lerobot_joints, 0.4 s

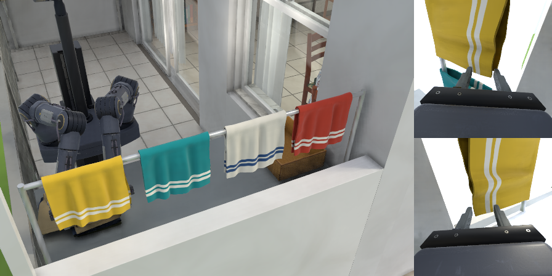R joints -24 83 -50 84 23 -89 112, 712 -206 1070, 87 0 50, -50 -1 87, 50. L joints -30 82 -23 73 24 -86 -100, 718 8 1081, 86 1 50, 50 0 -86, 50. Torso joints 569. Base. Camera 1796 -185 2143, -72 34 -60, 43 90 0
{"right_j1.pos": -24.0, "right_j2.pos": 82.5, "right_j3.pos": -50.4, "right_j4.pos": 84.3, "right_j5.pos": 23.1, "right_j6.pos": -89.0, "right_j7.pos": 112.5, "right_grip.pos": 45, "left_j1.pos": -30.0, "left_j2.pos": 81.5, "left_j3.pos": -23.1, "left_j4.pos": 72.7, "left_j5.pos": 23.6, "left_j6.pos": -86.2, "left_j7.pos": -100.2, "left_grip.pos": 45, "t1.pos": 569.3, "forward.pos": 0.0, "left.pos": 0.0, "turn_left.pos": 0.0}

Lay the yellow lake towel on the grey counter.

{"right_j1.pos": -24.0, "right_j2.pos": 82.5, "right_j3.pos": -50.4, "right_j4.pos": 84.3, "right_j5.pos": 23.1, "right_j6.pos": -89.0, "right_j7.pos": 112.5, "right_grip.pos": 32, "left_j1.pos": -29.9, "left_j2.pos": 81.8, "left_j3.pos": -23.2, "left_j4.pos": 72.5, "left_j5.pos": 23.7, "left_j6.pos": -86.6, "left_j7.pos": -100.1, "left_grip.pos": 32, "t1.pos": 569.3, "forward.pos": -0.1, "left.pos": 0.0, "turn_left.pos": 0.0}
